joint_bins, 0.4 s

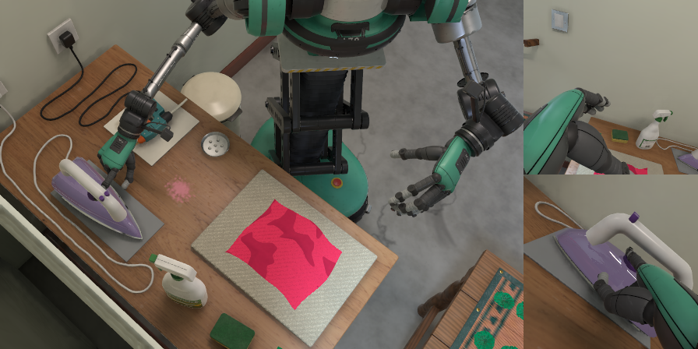R joints -36 18 44 111 29 -40 12, 268 -592 40, 17 -14 -98, 76 -61 22, 7, tips 50 73 99, 28 151 87, 6 40 64, -9 38 58, -21 38 54. L joints 48 23 -18 111 68 -73 45, 502 9 435, -11 -80 -59, -95 26 -18, 96, tips 15 12 123, 21 -106 124, 4 -106 125, -13 -107 122, -28 -104 102. Torso joints 296. Camera 880 -322 1260, -44 8 -90, 9 99 5

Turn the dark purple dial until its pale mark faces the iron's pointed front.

129 128 127 126 128 130 128 14 128 128 128 127 121 138 128 128 128 128 128 128 128 128 128 128 128 128 128 128 128 128 255 128 128 128 128 128 128 128 128 128 128 128 128 128 128 128 128
